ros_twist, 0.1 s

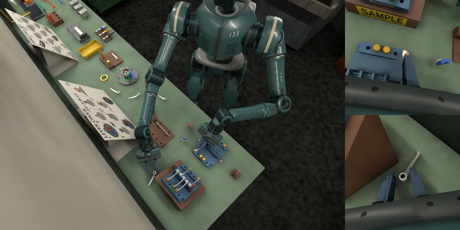R 755 -131 22, 63 43 -64, 56 -83 0, 28. L 577 47 52, 59 -33 -74, -49 -87 0, 4. Base. Camera 888 92 1062, -39 -21 -90, -33 94 -7

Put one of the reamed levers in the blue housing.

right_twist: {linear: {x: 0.000, y: 0.000, z: 0.003}, angular: {x: 0.00, y: 0.00, z: 0.00}}
right_gripper: {position: 0.000}
left_twist: {linear: {x: -0.005, y: 0.002, z: 0.002}, angular: {x: 0.00, y: 0.00, z: 0.00}}
left_gripper: {position: 0.018}
cmd_vel: {linear: {x: 0.000, y: 0.000}, angular: {z: 0.00}}
